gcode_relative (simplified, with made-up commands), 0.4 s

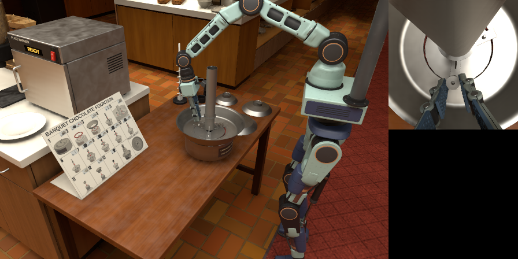R 551 85 163, -23 -2 -97, -8 100 0, 24. Base. Camera 151 1313 923, 27 -80 -54, -95 -33 1

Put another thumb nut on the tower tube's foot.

G91 G1 X-4.0 Y1.5 Z-11.0 A0.0 B0.0 C0.3 S13.5
